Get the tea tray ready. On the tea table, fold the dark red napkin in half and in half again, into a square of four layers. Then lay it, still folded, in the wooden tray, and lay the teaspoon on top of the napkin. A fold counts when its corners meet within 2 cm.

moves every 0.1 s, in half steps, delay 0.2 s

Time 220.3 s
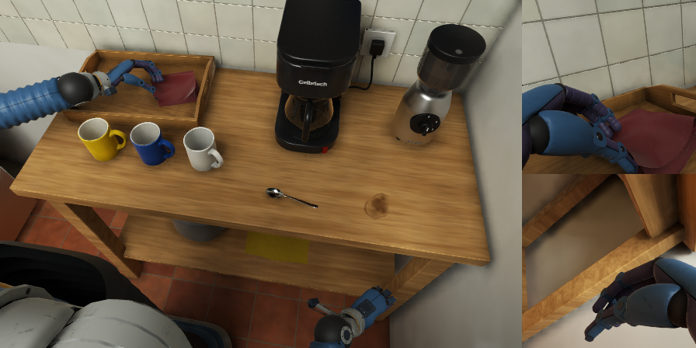C556 R570762316540591514571460558015t515527644i523556642m506556642r489557638e479697187 L414695463566573516481538409038t515485644i523431642m506431642r490430638e271655368

L502494500
L504492500498500500500
L508488500
L510488498496500502500
L514492496494498508500
L514496492492498510500
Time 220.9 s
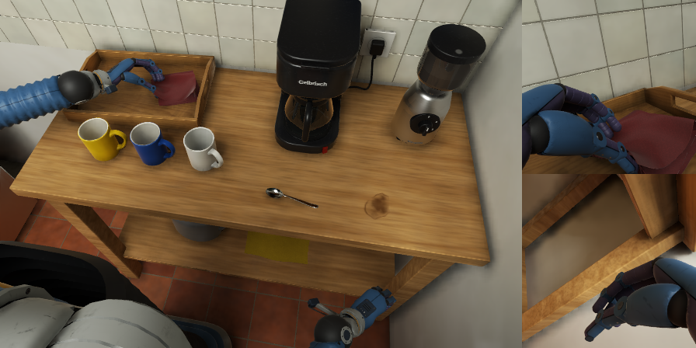C556 R570763316540591514571460558015t515527644i523556642m506556642r489557638e479697187 L415694464566573516481537409039t515485644i523431642m506431642r490430638e272654369

L510500490494498508500
L502506490
L500504492
hold
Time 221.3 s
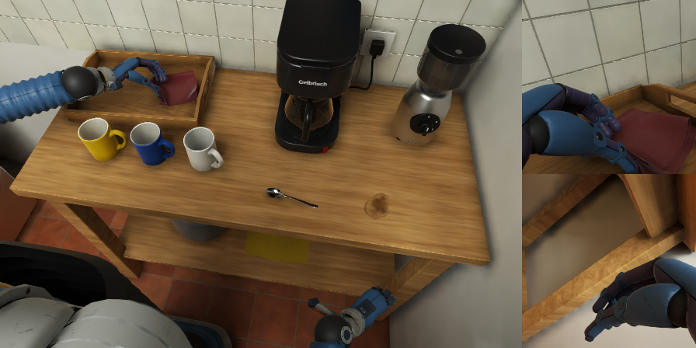C556 R570763316540591514571460558015t515527644i523556642m506556642r489557638e479697187 L417694462562577513480531407038t515485644i523431642m506431642r490430638e273651372

L500498496
hold
hold
hold
hold
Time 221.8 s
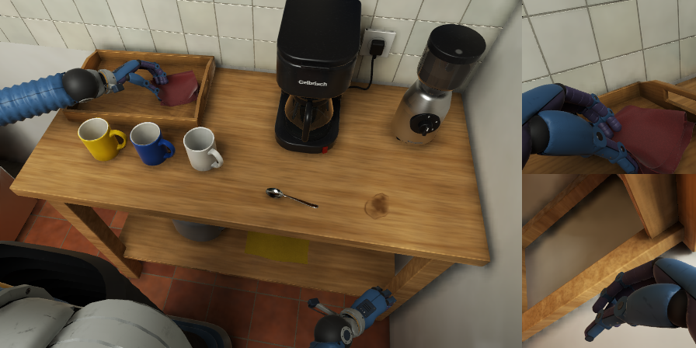C556 R570763316540591514571460558015t515527644i523556642m506556642r489557638e479697187 L418695461562578513480531407038t515485644i523431642m506431642r490430638e274652372

L498496496498496500500
L498496494498490500500
L502498488498482500500
L504498484496478500500
L506496484498482500500
L506496490500490500500
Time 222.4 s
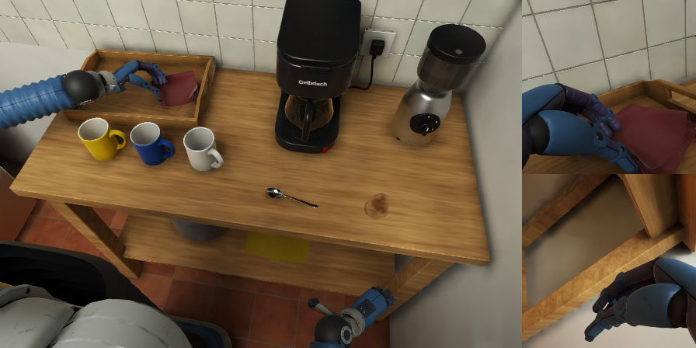C556 R570763316540591514571460558015t515527644i523556642m506556642r489557638e479697187 L417695461561578516487530405038t515485644i523431642m506431642r490430638e274656370

L506498492500496500500
hold
hold
hold
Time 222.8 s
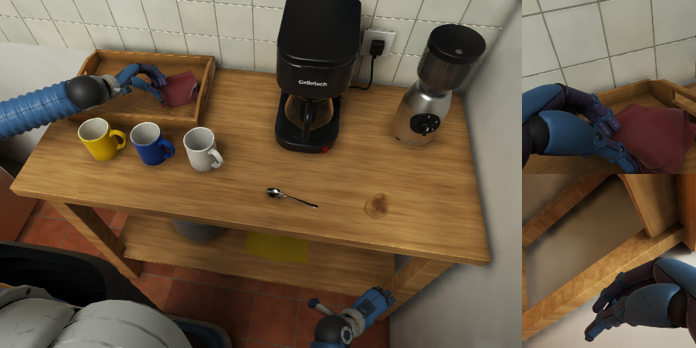C556 R570763316540591514571460558015t515527644i523556642m506556642r489557638e479697187 L418695459559578520495528404038t515485644i523431642m506431642r490430638e277661367

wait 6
L500498498
L500500498
L500500498
L500500498
L500500498
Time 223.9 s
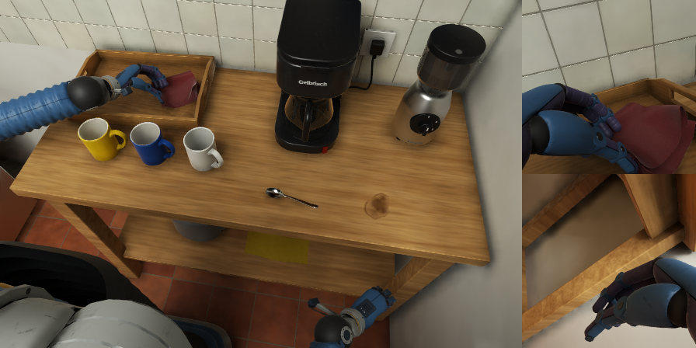C556 R570763316540591514571460558015t515527644i523556642m506556642r489557638e479697187 L419696458559578520495528404038t515485644i523431642m506431642r490430638e277662367

hold
hold
L500498498t499502500
L500500500498498504500t499503500
L502500500494496508500
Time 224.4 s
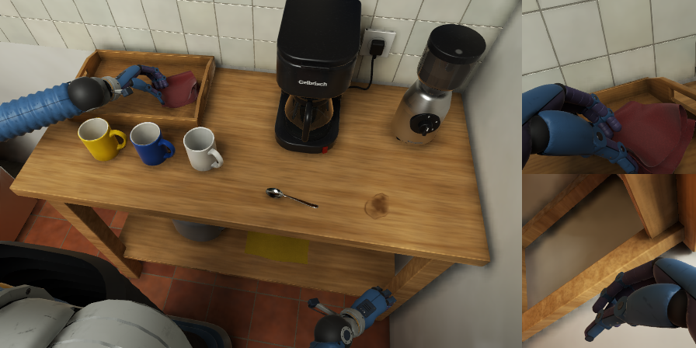C556 R570763316540591514571460558015t515527644i523556642m506556642r489557638e479697187 L419696458559578520495528404038t515485644i523431642m506431642r490430638e277662367

L504502500488496512500
L506502502484494518500
L504500502482492522500t498503499
L504500502480492522500t498503499
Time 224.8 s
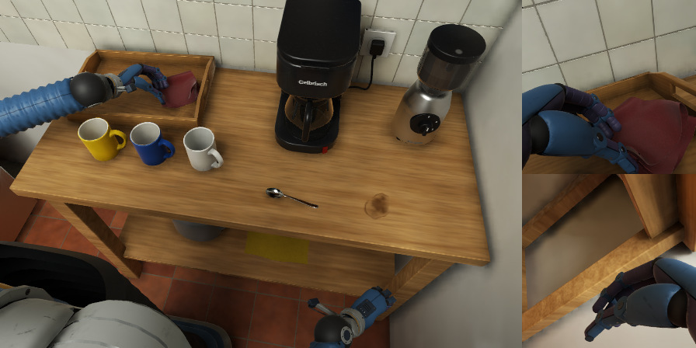C556 R570762316540591514571460558015t515527644i523556642m506556642r489557638e479697187 L419696459554583517496522403039t516485645i523431642m506431642r490430638e279660370

L504502502482492522500t498503499
L504502502484494520500
L502502500486494516500
L500502500490496510500t499503499
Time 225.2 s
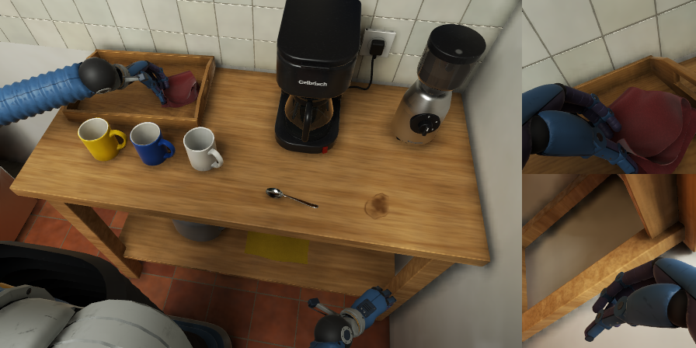C556 R570763316540591514571460558015t515527644i523556642m506556642r489557638e479697187 L419697459540591508499509400040t515486644i523431642m506431642r490430637e285655377

hold
L496502498t501501500r499501501
Lt501500500
hold
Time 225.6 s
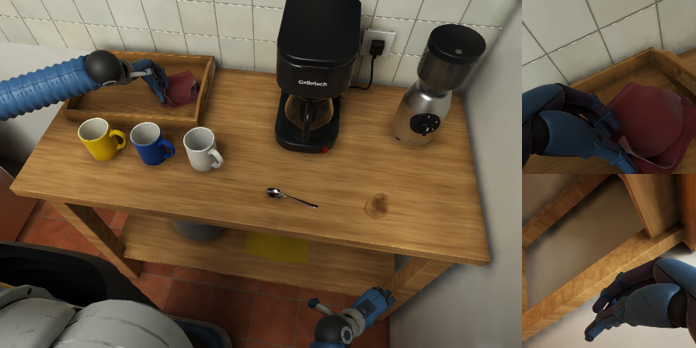C556 R570763316540591514571460558015t515527644i523556642m506556642r489557638e479697187 L419697459535594504501504400041t514487644i523431642m506431642r490430637e289653381

Lr499501501
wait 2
L496504498500498500500r499500501
L496504496504498500500
L498506496506500500500
L496506496506500500500r499500500
hold
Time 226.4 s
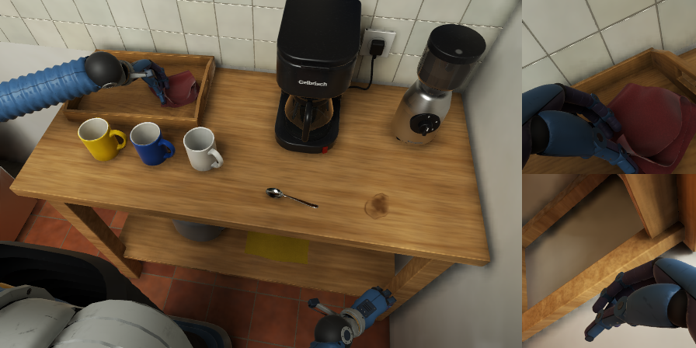C556 R570763316540591514571460558015t515527644i523556642m506556642r489557638e479697187 L419697459534594507501507400040t515486644i523431642m506431642r490431638e289653380

Lr499499500
hold
Lt499500500
hold
Lr500499501
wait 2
Lt498500500
L498504498t498504499i500496500m500497500r500495501
L498504496t498509499i500493500m500493500r500490501
L498504492t498514498i500490500m500490500r500485501
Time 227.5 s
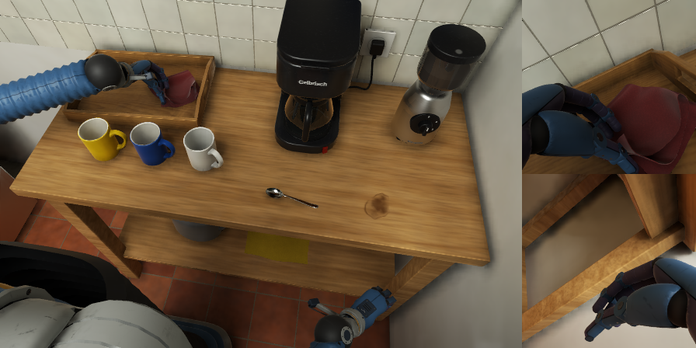C556 R570763316540591514571460558015t515527644i523556642m506556642r489557638e479697187 L419697459534594508501509400040t515486644i523431642m506431642r489431637e288654380

L498504490t499515498r500485500
L498504490502500500500t499512498r500490500
L498504492
L498504492
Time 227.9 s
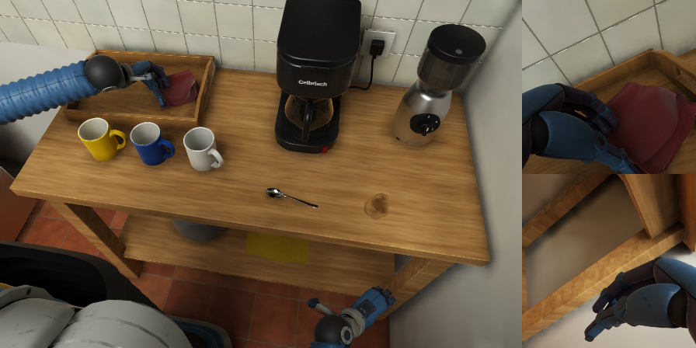C556 R570763316540591514571460558015t515527644i523556642m506556642r489557638e479697187 L419697458534594508501509400060t515497643i523421642m506421642r489417638e288654379

L498504492t499498501i500502500m500501500r500501500
L498504492t500489503i500505500m500503500r500506500
Lt500483503i499508499m500504499r500510500
Lt500483503i499507499r500511500
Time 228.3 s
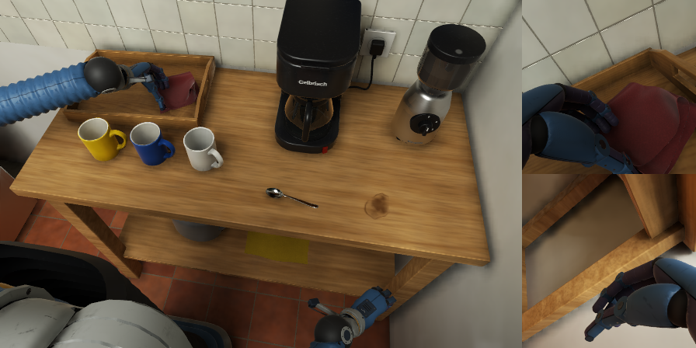C556 R570763316540591514571460558015t515527644i523556642m506556642r489557638e479697187 L419697457534594509501509400066t515501643i523421642m506420642r490413638e288655379

Lt499487502m500503500r500509500
Lt499494500i500502500m500504500r500508500
Lt498498500r500507500
Li501501501r500506500
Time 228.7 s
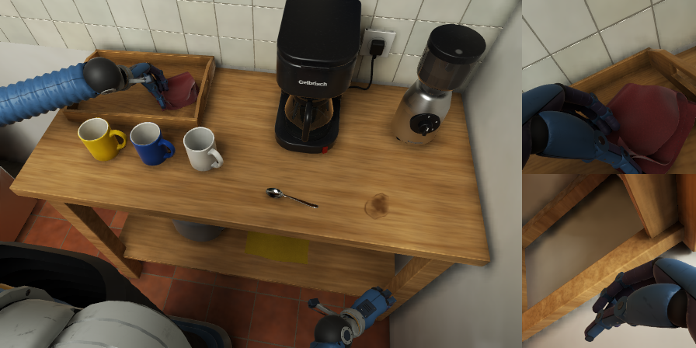C556 R570763316540591514571460558015t515527644i523556642m506556642r489557638e479697187 L419697456534594509501509400047t517489645i522429641m506425641r490424638e287655379

Lt498499500m500502501r500506500
Lt498499500
hold
Lm500501500r500503500
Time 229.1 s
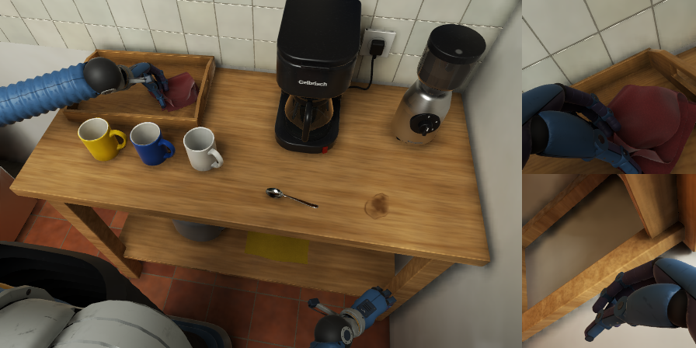C556 R570763316540591514571460558015t515527644i523556642m506556642r489557638e479697187 L419697456534594509501509400045t517490645i523430642m506428641r490431638e287655379

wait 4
Lt498500500
hold
hold
L498504498
L498502498498500500500
hold
L498500498498500500500
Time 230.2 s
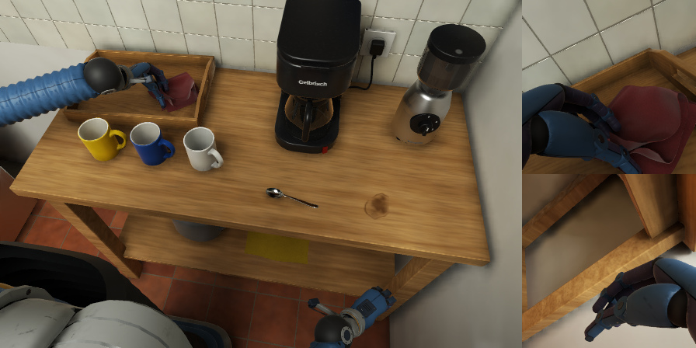C556 R570763316540591514571460558015t515527644i523556642m506556642r489557638e479697187 L419697457534594509501509400045t517490644i523431642m506430642r490433638e287655379

L498500498
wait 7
Lt499504499i500495500m500496500r499496500
Lt499510498i500488500m500488500r499486501
Lt499514497i500484500m500484500r500485501
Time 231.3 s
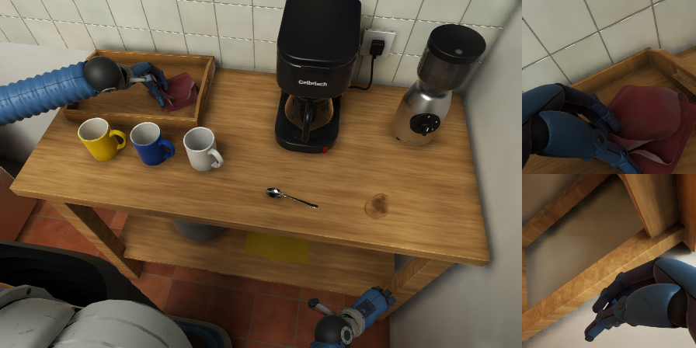C556 R570763316540591514571460558015t515527644i523556642m506556642r489557638e479697187 L419697456534594508501508400045t516490644i523431642m506430642r490434638e288654379

Lt499512498i500488500r500483500
L498498500t499510498r500484499
Lt499507498r500487499
Lm500499500r500492499
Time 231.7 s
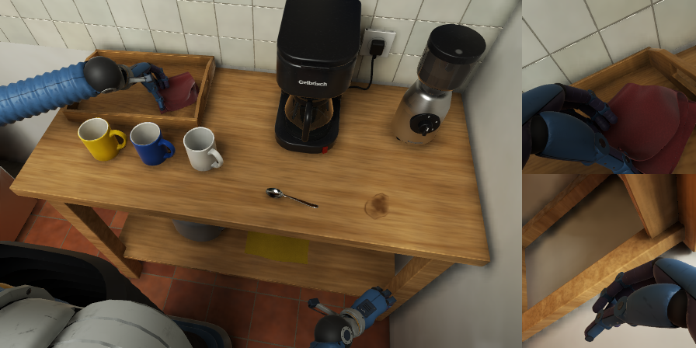C556 R570763316540591514571460558015t515527644i523556642m506556642r489557638e479697187 L419697456534594508501508400072t515501642i523415642m506414642r490419638e288654379

Lr500501500
L498498498r500505501
L498500498
Lt500501500
